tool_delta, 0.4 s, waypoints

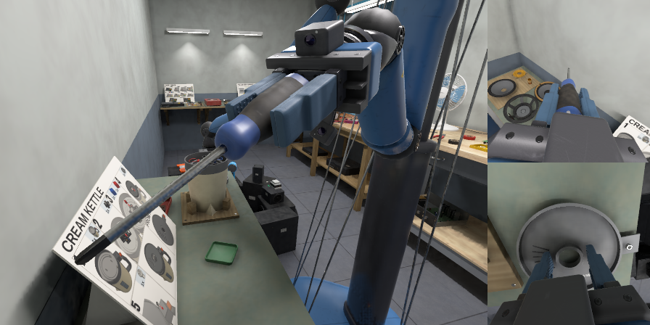R -151 483 1109, 0 100 0, -25 0 97, 55. L 15 38 199, -63 31 -71, -75 0 67, 33. Base. Camera 507, 0 35 94, 100 -1 0

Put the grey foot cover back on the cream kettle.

R500500501500500500454 L500500500500500500467 B500500500
